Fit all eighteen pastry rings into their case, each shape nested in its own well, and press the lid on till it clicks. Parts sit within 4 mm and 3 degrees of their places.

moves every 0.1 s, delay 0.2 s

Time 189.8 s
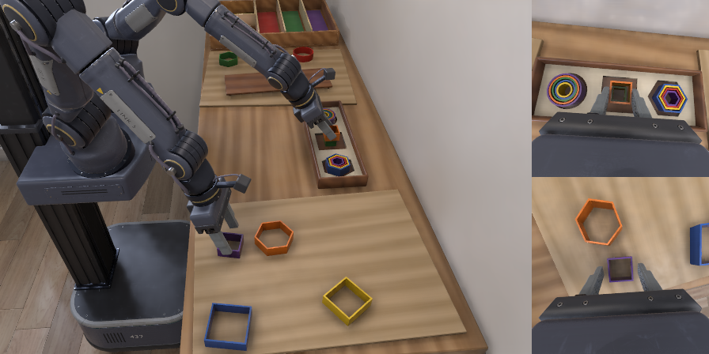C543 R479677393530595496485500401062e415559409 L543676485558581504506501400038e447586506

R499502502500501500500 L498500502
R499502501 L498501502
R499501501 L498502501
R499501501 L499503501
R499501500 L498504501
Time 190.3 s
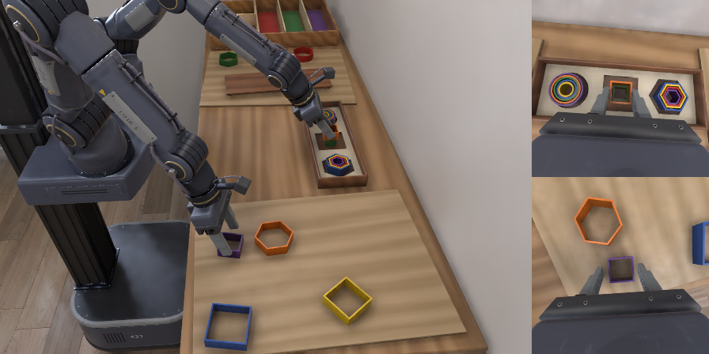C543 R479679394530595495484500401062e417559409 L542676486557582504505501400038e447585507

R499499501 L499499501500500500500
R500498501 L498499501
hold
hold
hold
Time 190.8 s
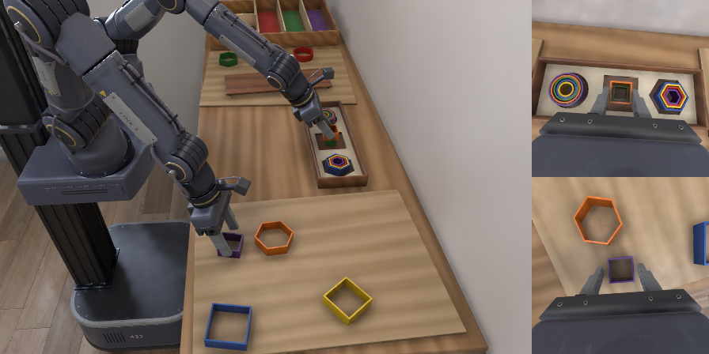C543 R479679394530595496485500401062e417559409 L542676486558582504505501400038e447585507

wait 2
L498499500
R499500500 L499497500499499500500
R499501500
R499502501 L501498501
L501500501
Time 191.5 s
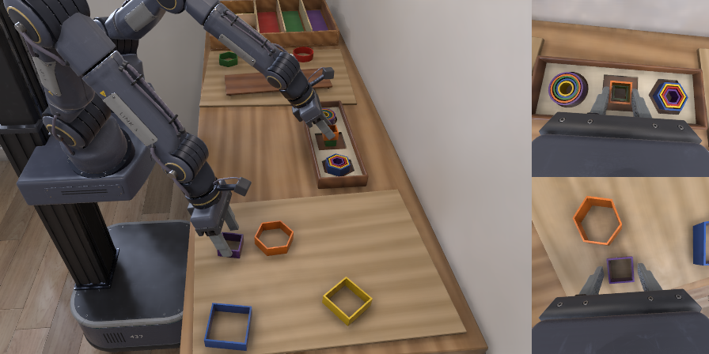C543 R479679393530595495485500401062e417560409 L542675486557582504506500400038e446585507

R499501501 L500502501
R499501501 L499503501
R499501500 L498503501
R498501500 L499503501
R499501501 L500504501500499500500
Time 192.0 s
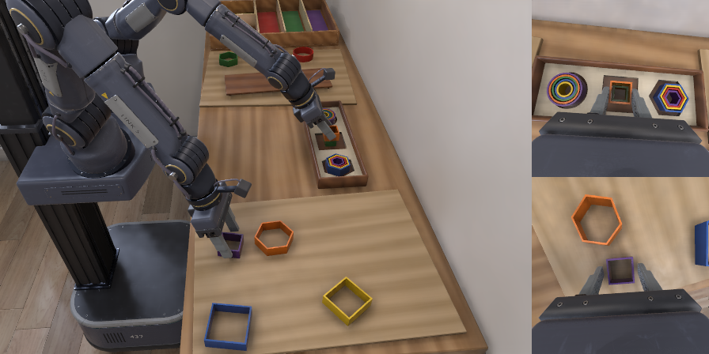C543 R479680393530595495485500401062e418560408 L543676486557582503506500400038e447586507

R499501502 L500505501
R499501501 L500505501
R498501501 L500505501
R499501501 L499505501
L499505501
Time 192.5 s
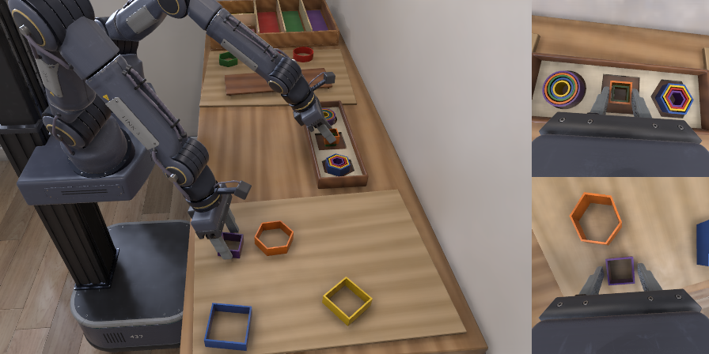C543 R479681393530595495485500401062e419560408 L543679486557582504507500400038e448587506

R499500500499499499480 L499504501500500500514
R499500501 L499502501500500500508
R499500501500500500500 L499501501
hold
hold
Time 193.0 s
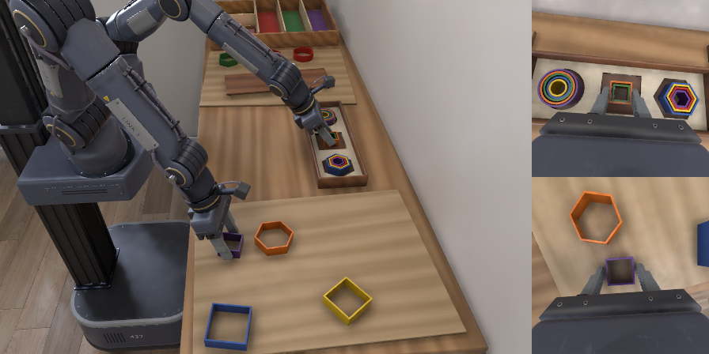C543 R479682393530595495485499401051e419561408 L543682486557582504507500400038e448589505

hold
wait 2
R498489501 L499487500
R499479503 L498475503
R503471509 L495468516500497500500
R509470517500499500500 L491471531500495502525
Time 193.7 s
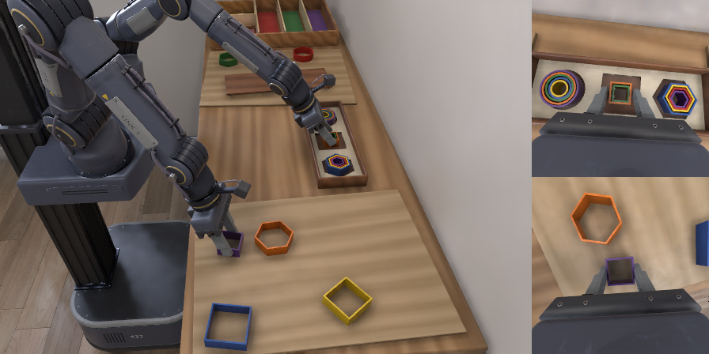C543 R479680393530595495485500401047e418560408 L543679486557582504507500400046e448588505

R518476528500498500500 L487481543500492503500
R524487536500497500500 L484492549499491503500
R527495539500497500500 L484498552499490503500
R527498539 L484498554499490504500
R525499541500498500500 L483499555500490504500
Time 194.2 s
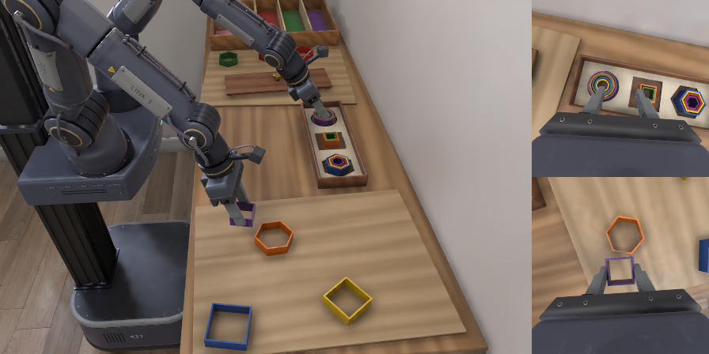C543 R487669406530595496488500401047e414556414 L538669504553584510519500402063e444577514

R524499543500497499500 L482499555499491504500
R524499543500497499500 L480499555499490503500
R524500541500497500500 L480499554499490503500
R526500539500497500500 L481499553499490504500
R527499537500497499500 L482499553499490504500
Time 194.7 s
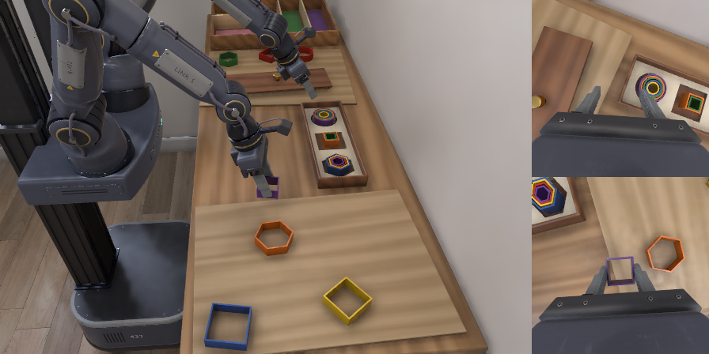C543 R501669427530595497492500400047e426558420 L529669532546587517535500407071e441569526

R528499538500497499500 L482498554498490503500
R528500540500497500500 L482498553498490503500
R526499540500497500500 L482499551498491503500
R525498540 L481500551499491503500
R525498540500498499500 L479500551498490503500
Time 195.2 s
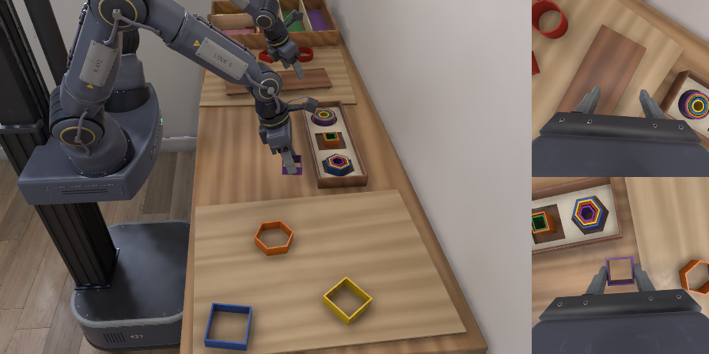C543 R516669446530595498497499400047e439562429 L521668559537590522551500414071e439565539

R525499539500497499500 L479499550498490503500
R525501539501497500500 L481498552498490503500
R526502539501497500500 L482498553498491503500
R526502540500497499500 L482500554498491503500
R524503537500498499500 L483502552498491502500
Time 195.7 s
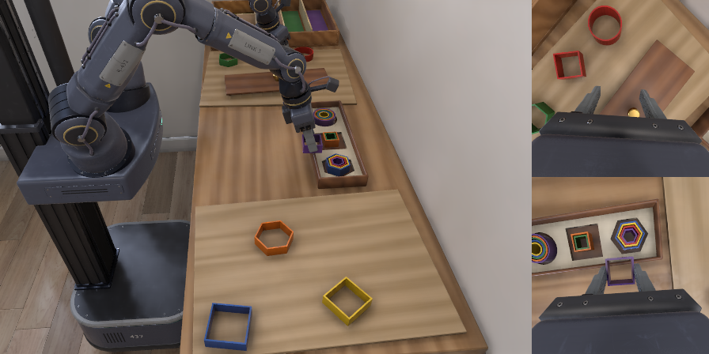C543 R529669467530595500502500400047e450569441 L511668586528593524565500424071e437563554

R522505533500498499500 L484504549498490502500
R519507526500498500500 L487506543498491502500
R514508518500498500500 L489510530498493502500
R508509511 L492512519499496501500
R503507505 L495511508500498501500
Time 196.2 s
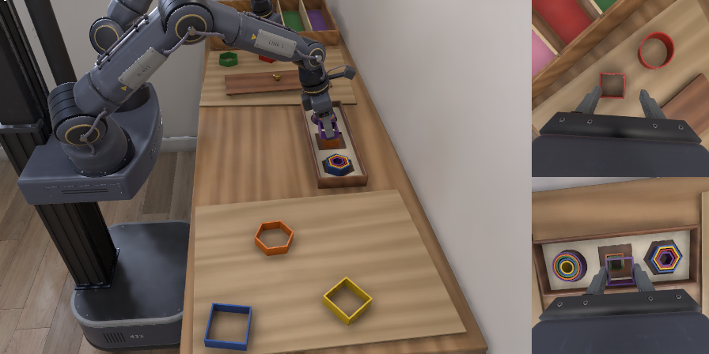C543 R541672484530595501506499400047e460579452 L504671612520595524577500436071e437566567

R500505501 L498508502500499500500
hold
hold
hold
hold
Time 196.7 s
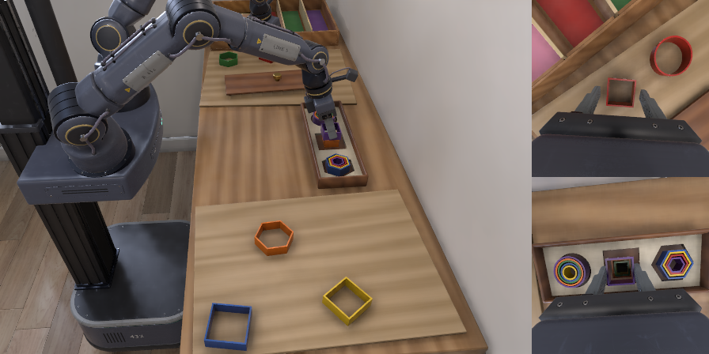C543 R543675486530595501507499400047e462583455 L502676615519595523578500438071e439569570

hold
R499500498 L500499498
R499500497
hold
hold
L499499499
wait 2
R500499499 L499501498
R501500499501499499500 L498503498
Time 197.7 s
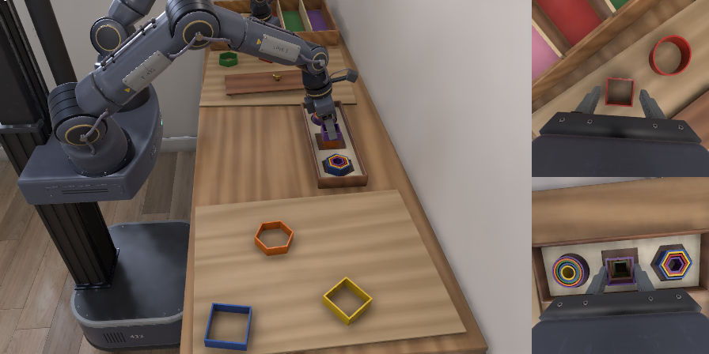C543 R543676486530595501507499400047e462583454 L502676615519595523578500438071e439569570

R501501500 L498504498
R500502500 L498503498
R499502500 L498503499
R499503498 L498504499
R499504498 L499504499
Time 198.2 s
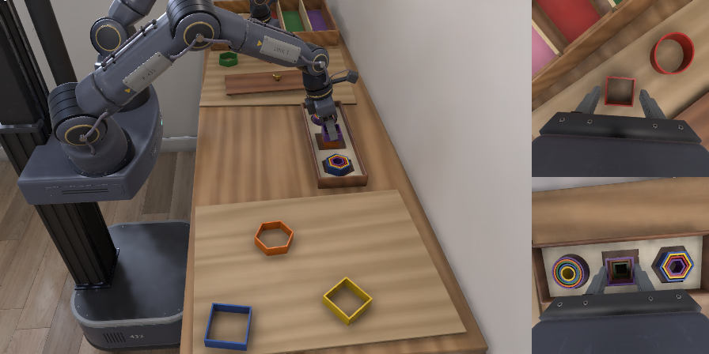C543 R544676486531595502507500400047e463584454 L502677614519595523578500438071e440570570

R499505498 L499504499
R499506499 L499503500
R499505499 L499503500
R499505499 L500503499
R499505499 L500504499
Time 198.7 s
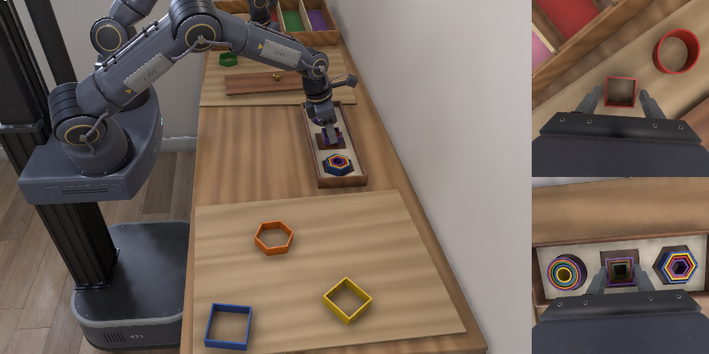C543 R544679485531595502507500400047e463585454 L502680614518595523578500438071e441571570

R498505500500500500514 L499504499500499500480
R498503500500500500508 L499503499
R499501499
R499500498
hold
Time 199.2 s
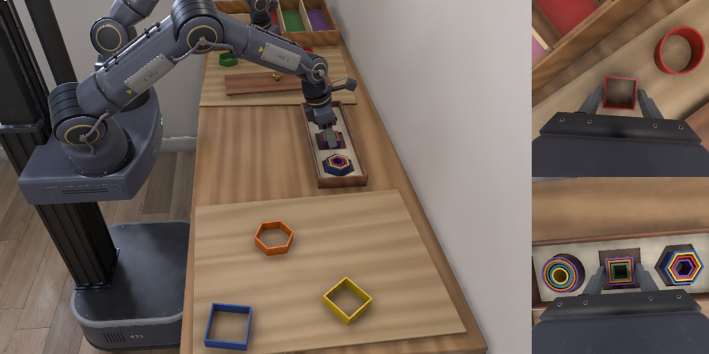C543 R543682486531595502507500400061e464586455 L502682614518596523579500439058e443572570

hold
L499499500
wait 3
R499488499 L499487499
R498476497 L500474496500501500500
R497468488500502500500 L504466485500503500500
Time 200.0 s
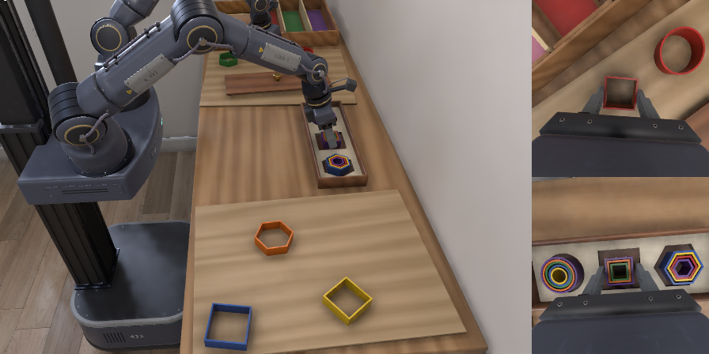C543 R543682485531595502507500400055e464586455 L502682614518595523579500439056e443572571

R497471476500505500525 L508468472500505500500
R498482461500508500500 L512479460501507500500
R497493451500510500500 L514490452500509500500
R498498446500511500500 L516497448500510500500
R498499446500511500500 L517499448500509500500
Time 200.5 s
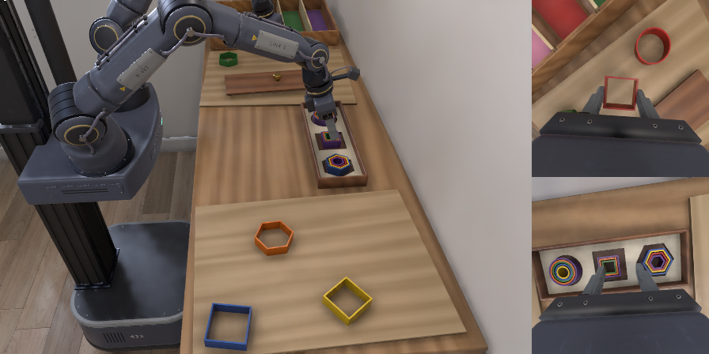C543 R543670476531595500501500400055e459579449 L505669605520595522575500434056e437565565

R497498447500511500500e496497476 L517500446500509500500
R496498447500512500500 L518498445500510500500
R496499447500512501500 L517498446500510500500
R497499449500511500500 L517498450499510499500
R498498448500511500500 L516499449499510499500
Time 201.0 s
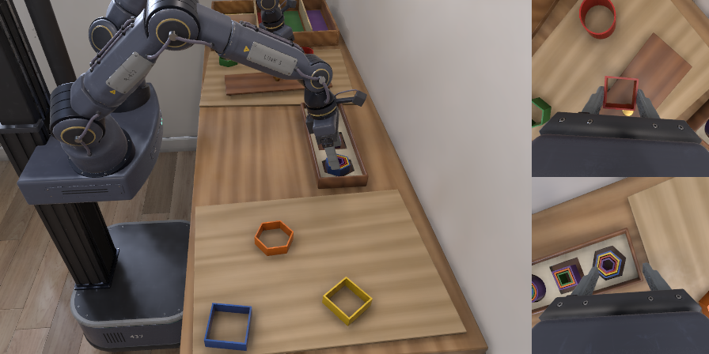C543 R541669449530595494481500402080e456575437 L514668577523595519562501422056e439565554

R497498449500511500500 L515499447500510500500
R497498447500511500500 L516500448500510500500
R497499446500511500500 L516501450500509500500
R496499448500511500500 L515500450500509500500
R496499449500511500500 L515499447500510500500
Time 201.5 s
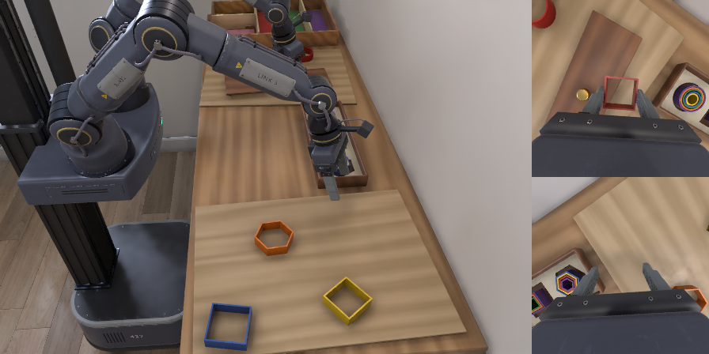C543 R540669422528595489462500408080e454576428 L523668550526595514547500412056e443567543

R496499449499511500500 L515499447499510499500
R496498449499511500500 L515500448499510499500
R497498450500511500500 L516499449500510500500
R497499450500510500500 L517497449500509500500
R497500449500510500500 L517499448499509500500
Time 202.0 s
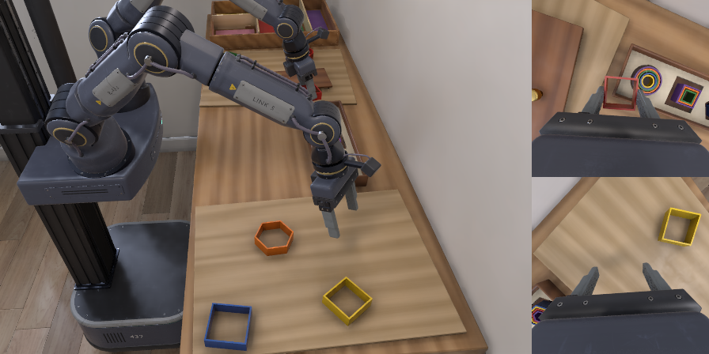C543 R538669394525595483444500417080e454579419 L531669523528595509532500405056e448573532

R496501449500511500500 L516501448499509499500
R496503451500511500500 L515503450500510499500
R496507458499509500500 L513504457500509499500
R497510469499507500500 L510508469499507500500
R497512482499505500500 L506511481499505500500
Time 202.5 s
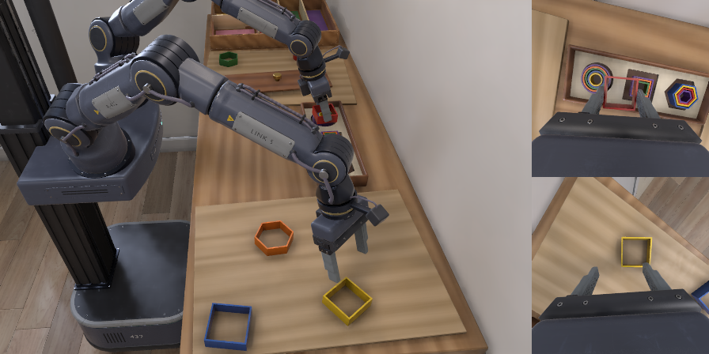C543 R537670368521596479429500429080e456588410 L540669495529595505515500401056e454585520

R498510494500503499500 L502511493
R498507499 L500508498
R499503501 L499504500
hold
hold
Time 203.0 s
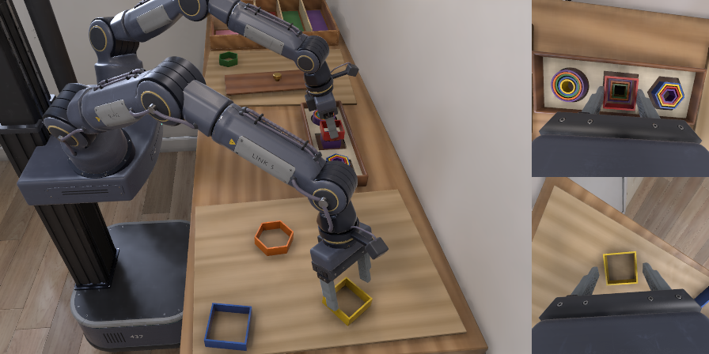C543 R536675358520595477424500435080e458594406 L543674485530596502508500400056e457594515

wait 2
L498499502
R499498503 L498499503
hold
R499498503 L499499502
hold
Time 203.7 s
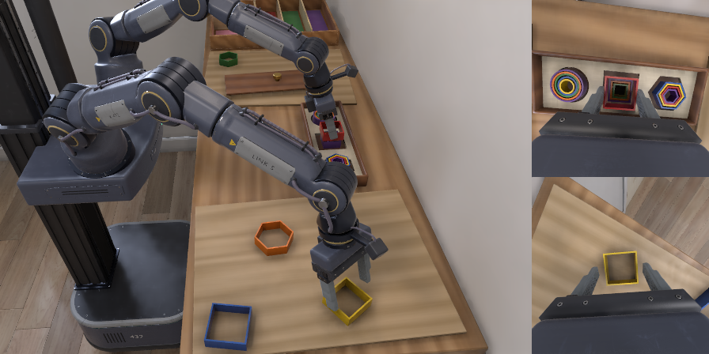C543 R536676359520595477424500435080e458594406 L543674486530596502508500400056e457594516

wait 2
R499500500 L498500501
R498502500 L498501500
R498503500 L498502500501501500500
R498503500499500500500 L498503500
R499502500 L499504500500500500500
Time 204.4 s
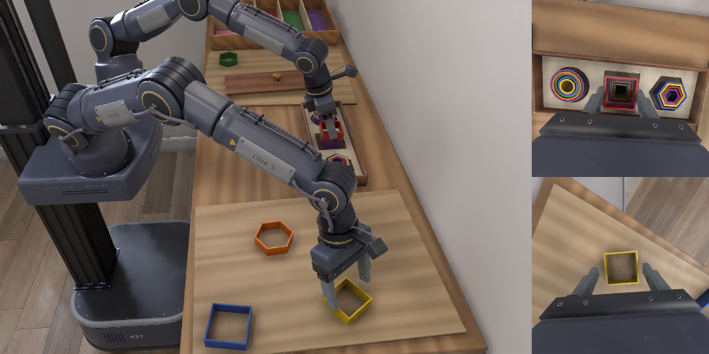C543 R536676359520595477424500435080e458594406 L543675486530596502508500400056e457594516

R499502500 L499504501
R499502500 L499504501
R499503501 L499504501
R499503501 L498505500
R499502501 L498505501
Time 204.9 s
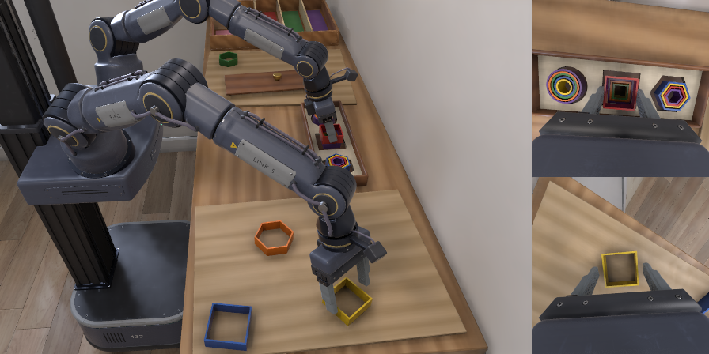C543 R536678358520595477424500435080e459595406 L543677486529596502507500400056e458595515

R499502500 L498505500
R499503501 L499505501
R499504501 L499506500
R498503501500500500480 L499505501500500500514
L499503501500501500508
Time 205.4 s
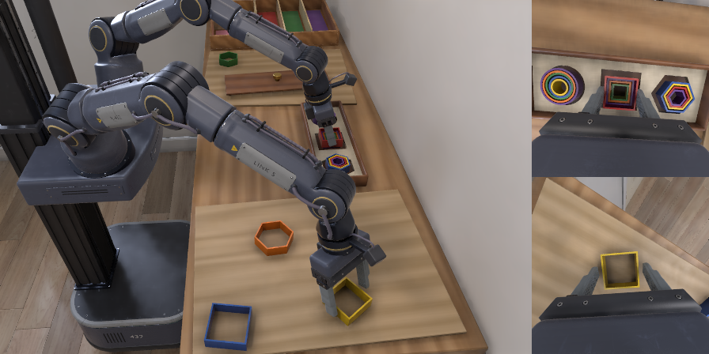C543 R536680358520595477424500435080e459596406 L543680485529596503507501400056e458596515

R498500501
R499499501
hold
hold
hold
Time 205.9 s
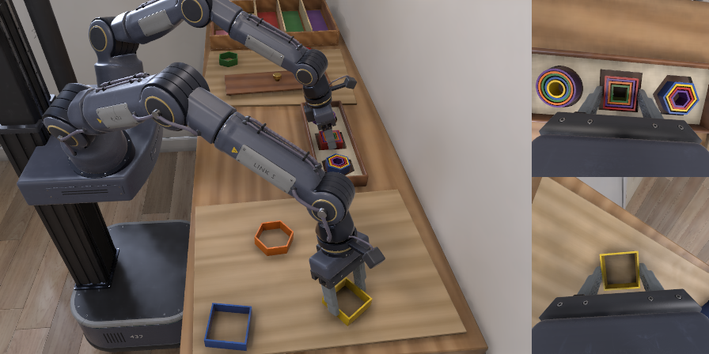C543 R536682358519595477424500435065e459597406 L543682485529596502506501400064e459597514

hold
R499488501 L498486502
R499476503 L497473504500499500500
R499467513500498500500 L489465515500495499500
R500467526500495500500 L480468528500490499516
R501477540500492500500 L473478541500486499500
R501489549500490500500 L469491548500484499500
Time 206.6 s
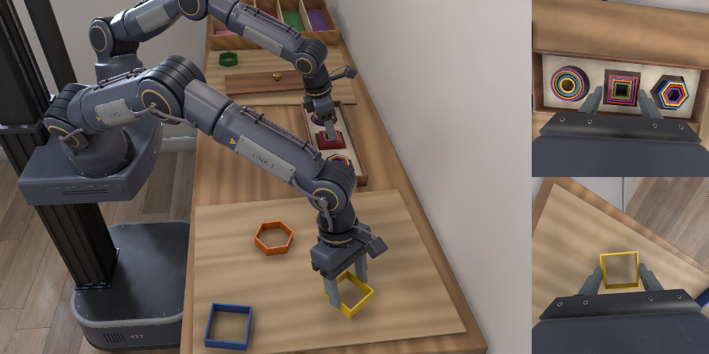C543 R536674360520595477424500435065e458592407 L541674488529596503509501400064e456591516

R501498554500489500500 L467499551500483499500
R501499553500489500500 L467500549501483498500
R500499553500489500500 L466499550501482498500
R499499552500490500500 L464498549501483499500
R500499553500489500500e498491514 L464499549501482499500
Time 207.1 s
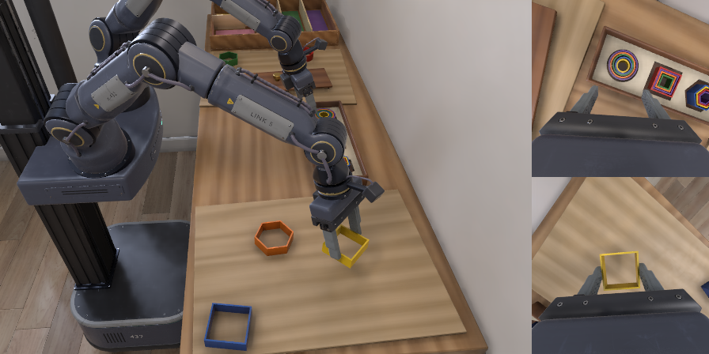C543 R538668384523595481437500422065e454581416 L526668511530595512536500407080e444572523

R502499552500489500500 L465500547501482499500
R504500551501489500500 L467501547501483499500
R505500553501489500500 L468501550501483499500
R503500554500489500500 L469499551501482499500
R502499554500489500500 L469497550502482500500
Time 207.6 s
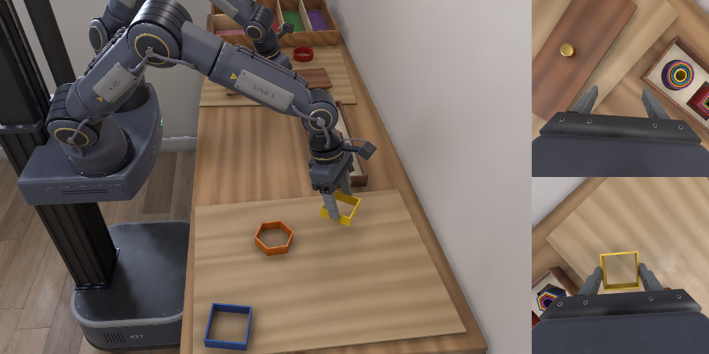C543 R539669410527595486453500412065e454576424 L509668536527594522563500423080e433563528

R501499554500489500500 L468498550502482500500
R501499553500490500500 L468499548502483499500
R501499552500489500500 L468499549502483499500
R502498551500489500500 L468499549502483500500
R502496551500489500500 L467499550501482500500
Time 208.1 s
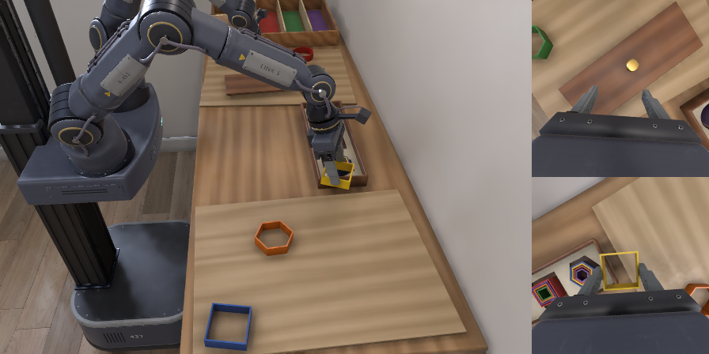C543 R541669438529595491471500404065e455575434 L493668562520593532584500446080e427558532

R501496552500489500500 L467500551501482499500
R501498553500489499500 L467500552502482499500
R501501552501490499500 L468500550502483500500
R502504548501490500500 L469503547502484500500
R502507543500491500500 L470507542502484500500
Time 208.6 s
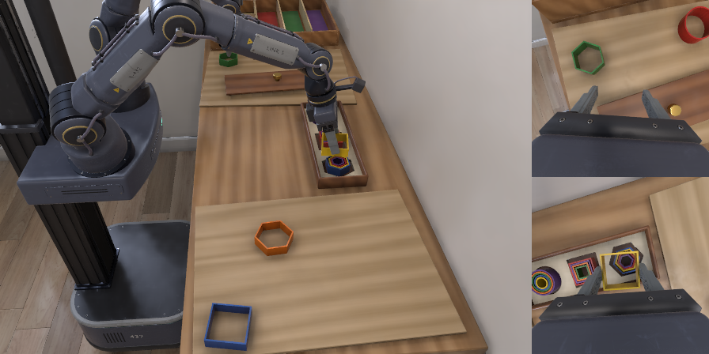C543 R542668465530595497491499400065e458577445 L477668588510592538597500475080e425556539

R501510532500493500500 L477511532502487500500
R500511521500495499500 L486513520501491500500
R500510509501497500500 L493512509501495500500
R499507503500498500500 L497509502501497500500
R499503499 L498505499
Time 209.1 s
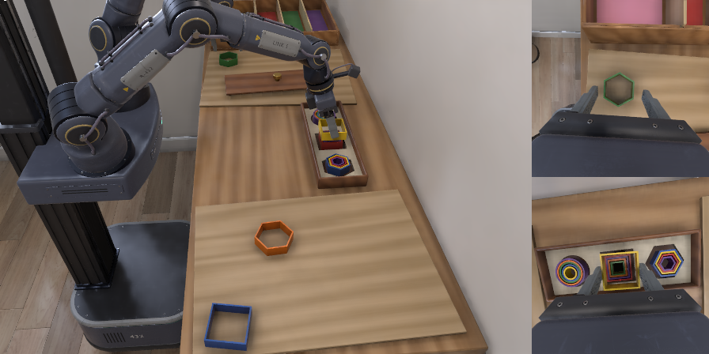C543 R544672485530595501505499400065e462582454 L465673607500591542600500500080e431559545

L498501499500500500500
hold
L499499500
hold
hold
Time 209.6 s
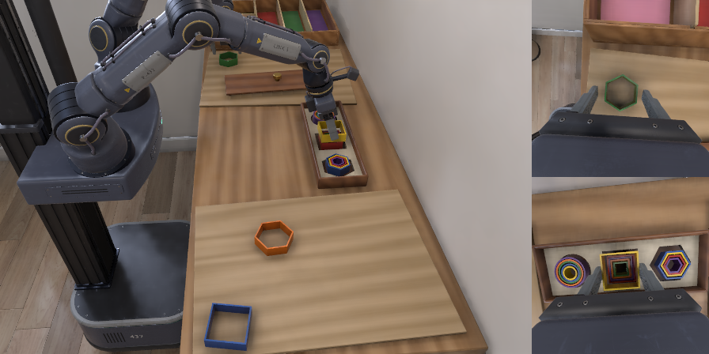C543 R543674486530595501506499400065e462583454 L464675608499591542600500502080e434561545

R499500499 L500499499
R499500498 L500499498
L500500498
hold
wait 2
R499500499
